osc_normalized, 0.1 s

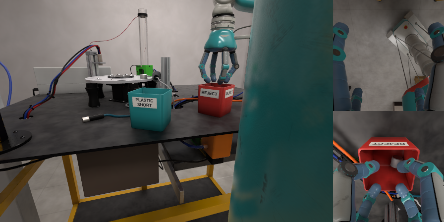R 227 -557 101, 1 0 -100, 84 54 1, 38, tips 0 -26 123, 25 0 123, 0 25 123, -25 0 123. L 419 -7 248, 0 0 -100, 0 -100 0, 126, tips 0 73 123, 73 0 123, 0 -73 123, -73 0 123. Camera 123 -81 149, 48 -83 -30, -87 -50 0

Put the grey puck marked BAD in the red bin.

[-0.002, -0.008, 0.039, 0.000, 0.000, 0.000, 0.18, 0.000, -0.025, 0.000, 0.022, 0.000, 0.000, 0.000, 0.022, 0.000, -0.019, 0.000, 0.000, 0.000, 0.000, 0.000, 0.000, 0.000, 0.000, -1.00, 0.000, 0.000, 0.000, 0.000, 0.000, 0.000, 0.000, 0.000, 0.000, 0.000, 0.000, 0.000]
